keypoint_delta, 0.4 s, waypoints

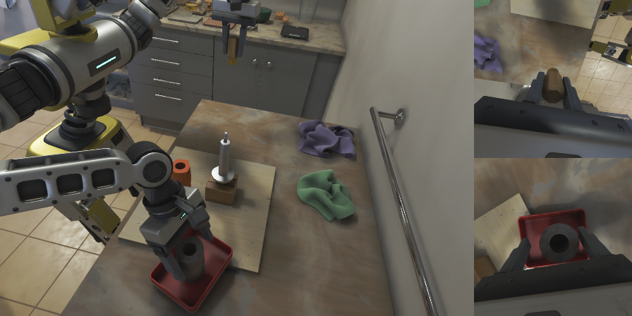R -42 490 277, 33 93 -17, -46 0 -89, 85. L 13 274 752, 0 100 0, -96 0 28, 31. Base. Camera 572, 6 66 75, 100 -8 0

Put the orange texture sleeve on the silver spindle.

R477448518497501506509500500 L500500500508499498491499503 B500500500
